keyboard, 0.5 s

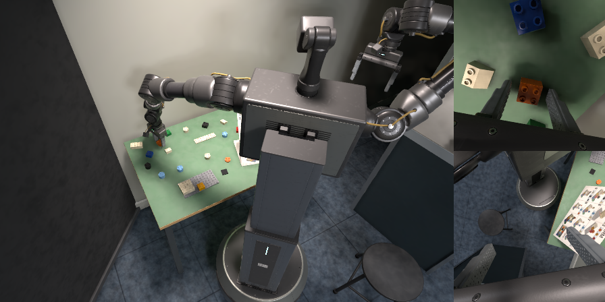R 515 645 884, -12 98 -18, -84 0 55, 110. L -364 1261 1151, 0 100 1, -74 0 67, 54. Base. Camera 2022, 1 76 65, 100 -1 0

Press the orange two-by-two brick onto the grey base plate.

L> x54
